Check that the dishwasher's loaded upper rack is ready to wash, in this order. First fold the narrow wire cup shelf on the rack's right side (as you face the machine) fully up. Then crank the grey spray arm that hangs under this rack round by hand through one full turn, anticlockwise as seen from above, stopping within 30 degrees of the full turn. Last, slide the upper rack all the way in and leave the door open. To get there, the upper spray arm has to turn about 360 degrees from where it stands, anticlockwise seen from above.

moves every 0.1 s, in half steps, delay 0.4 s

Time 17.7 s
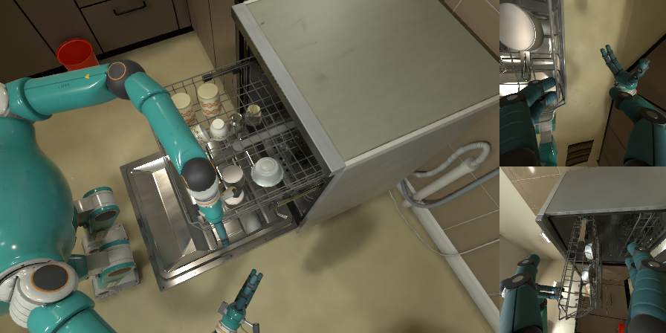C566 R511743268551483584509599515126t500425646i512574647m488574647e463682205 L486713299512596473538471412079t500549645i512453647m488453647e435654374

Li500501501
Lm500502501
Li500503501
Lm500503501
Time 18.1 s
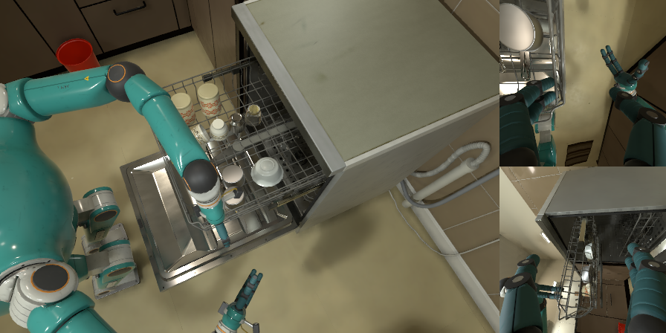C566 R511743268551483584509599515126t500425646i512574647m488574647e463682205 L487713298511596474539472412081t500549645i512451646m488451646e435654372

L500500500m500504500
L497500506i500504500m500504500
L493498513m500504500
L490492521
L489486527i500499500m500499500
L487474530
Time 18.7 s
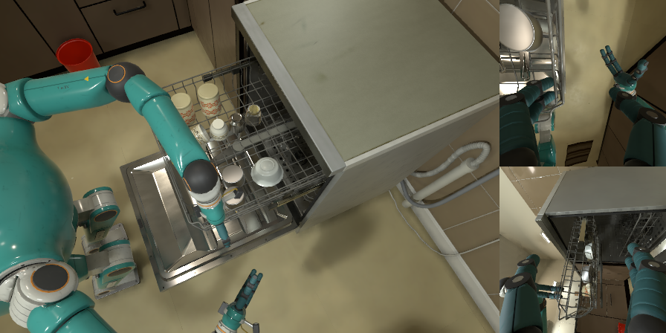C566 R511743268551483584509599515126t500425646i512574647m488574647e463682205 L487713298511596475539472412081t500549645i512451647m488450647e435654372

L483464530502502502500
L476452541504506502500
L470442556506510501500
L467444562508512501500e473460549
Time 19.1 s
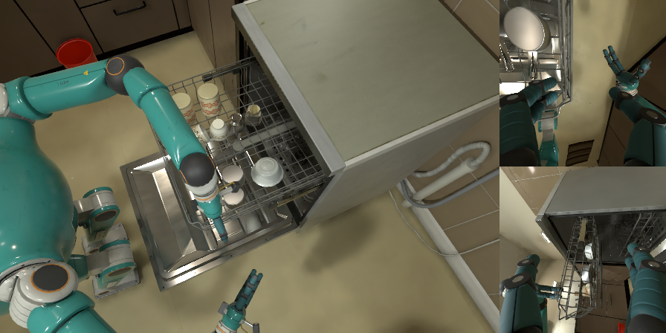C566 R511743268551483584509599515126t500425646i512574647m488574647e463682205 L485711303511596474539472412078t500549645i512454647m488454647e434652378

L465452562508514501500
L464458560508516499500
L463466562510518501500
L460468561510518501500
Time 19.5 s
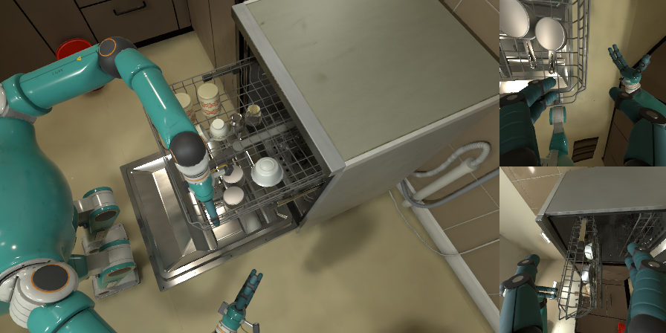C566 R511743268551483584509599515126t500425646i512574647m488574647e463682206 L479699314510597477534475409079t500549645i512453647m488453647e429644389

L460472561510518501500
L462474560510520501500
L462474560510520501500e464482538
L460478559512520501500
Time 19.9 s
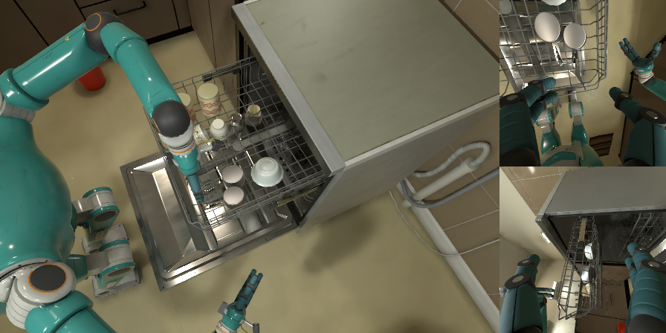C566 R511743268551483584509599515126t500425646i512574647m488574647e463682206 L472691326508598482524480405079t500549645i512453647m488453647e424640397

L460480559512520501500
L460480557510522499500
L460484557510522499500
L460486557510520501500
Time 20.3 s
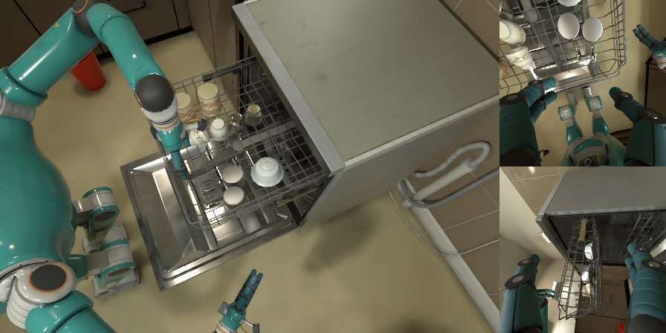C566 R511743268551483584509599515126t500425646i512574647m488574647e463682205 L463685340506599488509487401079t500549645i512453647m488453647e417636407

L458486557510520501500e458492537
L458486557510522499500
L456486557512522499500
L458490555512522499500
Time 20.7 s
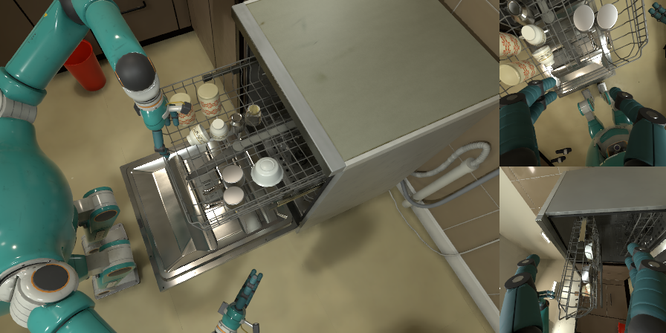C566 R511743268551483584509599515126t500425646i512574647m488574647e463682205 L454681353506600495493496400079t500549645i512453647m488453647e408635416

L458488553510522499500
L456490553510522501500
L456492553510522499500
L456492553510522499500e439504529
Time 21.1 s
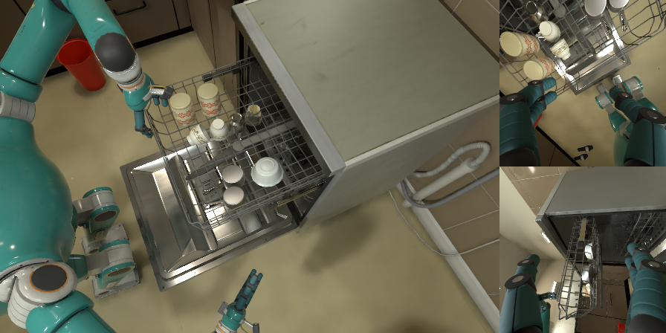C566 R511743268551483584509599515126t500425646i512574647m488574647e463682205 L444678366507600502477504403079t500549645i512453647m488453647e399634425

L455492551508522499500
L453492551508524499500
L453492549510524499500
L453494549510522499500
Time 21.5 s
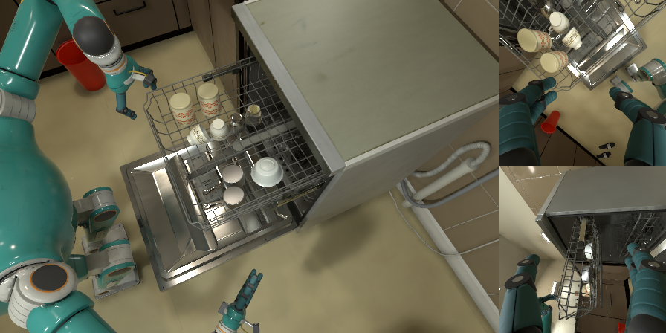C566 R511743268551483584509599515126t500425646i512574647m488574647e463682205 L434676379510599509459512410079t500549645i512453647m488453647e384636434

L455494549508524499500
L453496547508524499500
L451496546506522497500
L454496539506520497500
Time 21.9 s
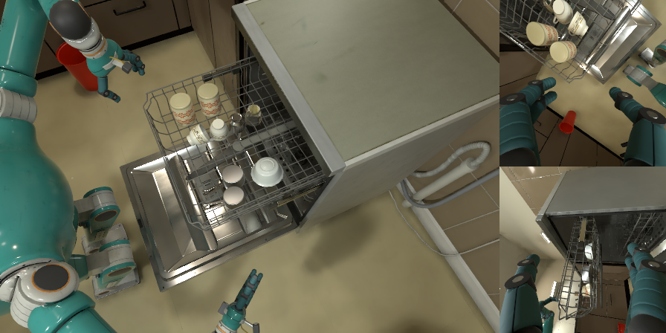C566 R511743268551483584509599515126t500425646i512574647m488574647e463682205 L425674390513598513445518419079t500549645i512453647m488453647e373639438

L461496532506518499500
L470496523504514500500
L480498516502508500500
L489498507500504500500
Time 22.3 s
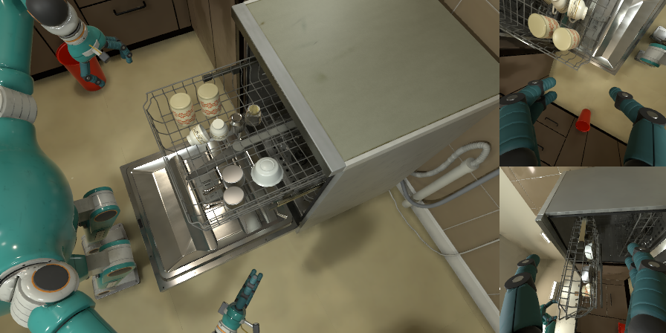C566 R511743268551483584509599515126t500425646i512574647m488574647e463682205 L414673400517597516432523431079t500549645i512453647m488453647e357644442

hold
hold
hold
R500504500 L502504502
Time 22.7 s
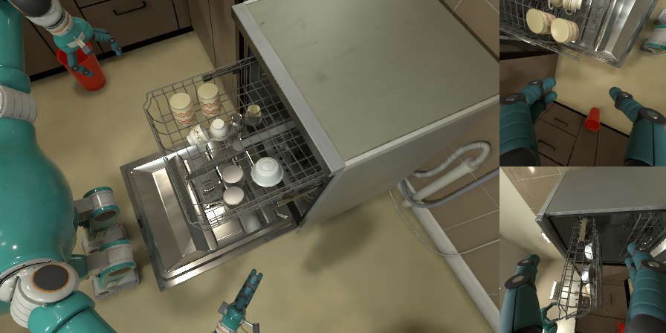C566 R511743268551483584509599515126t500425646i512574647m488574647e463682205 L407672406520597517425526439079t500549645i512453647m488453647e346647443

R500516500e491520489 L502516502e506516503
R500532500e484538480 L502530502500500502500e513538507
R500544498e486548479 L502542502e519554508
R500550500e490554483 L502548502e517560508
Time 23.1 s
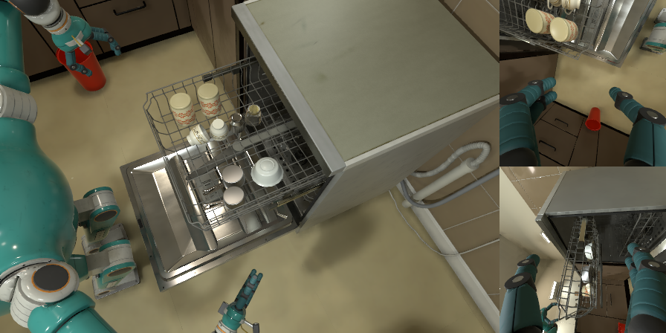C566 R511743268551483584509599515126t500425646i512574647m488574647e463682205 L407672406520597516425526440079t500549645i512453647m488453647e345647443

R500556500500500500500e493560487 L500556500e511562509
R500550500e495554490 L500552500e511558507
R500542500e499544492 L500544500e515554508
R502540500e499542494 L500540500e515552506
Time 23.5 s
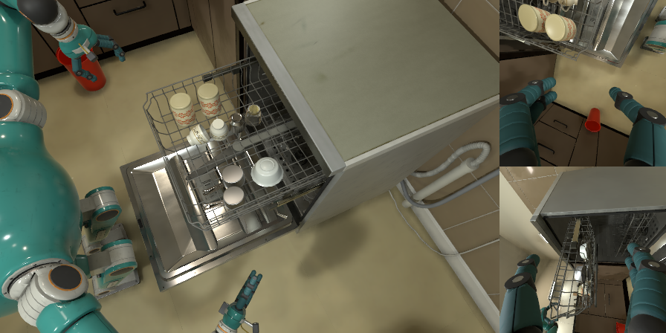C566 R511753268551483584509599515126t500425646i512574647m488574647e460693201 L407682407519597516424525440079t500549645i512453647m488453647e348658444

R500542500e499544494 L500542500e513550507
R500540500e499542494 L500542500e509546505
R500538500e499540494 L498538500e506542503
R500538500e500540496 L498538500e506542503
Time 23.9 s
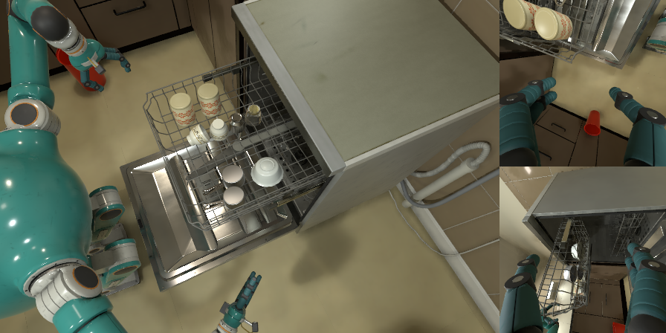C566 R511762268552483584509599514126t500425646i512574647m488574647e460702200 L407691407520597516424526440079t500549645i512453647m488453647e350667445

R500536500e497542494 L498538498e504542504
R498534500e495540492 L498536498500500500500e504540504
R498526500e493532493 L498526498e506532503
R500514500500500498500 L500514500e504520504
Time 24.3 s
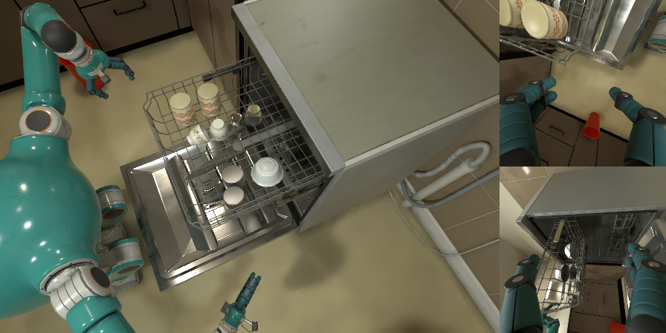C566 R511772268552483584509599514126t500425646i512574647m488574647e460714198 L407701407520597516424526440079t500549645i512453647m488453647e352680447

Re493510495 L500504500e500504502
Le500502502
Re498502498 Le500500502
hold
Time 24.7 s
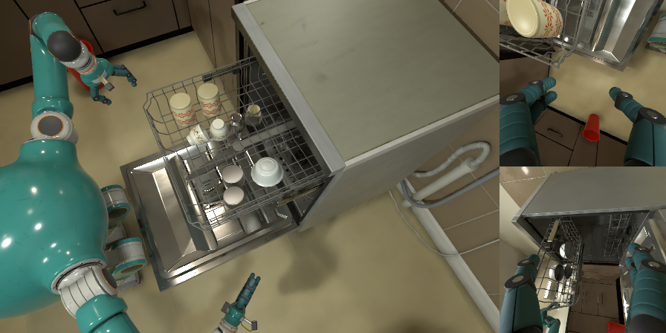C566 R511778268551483584509599514126t500425646i512574647m488574647e458720197 L407707406520597516424526440079t500549645i512453647m488453647e353686447

hold
hold
hold
hold
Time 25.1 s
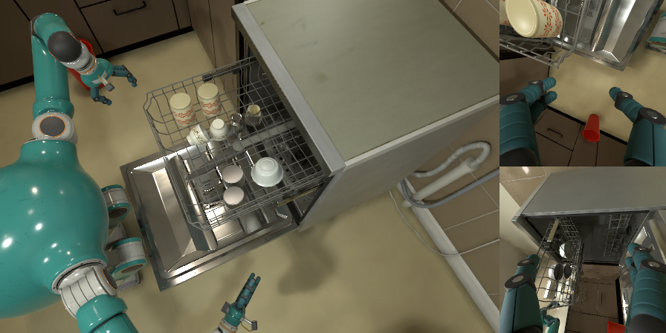C566 R511778268551483584509599514126t500425646i512574647m488574647e458721196 L407707406520597516424526440079t500549645i512453647m488453647e354687447

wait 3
Re494504497
Re485510490 Le494498499
Re480514486
Re478516486
R500500500e474516487
Re472518485 Le494496499
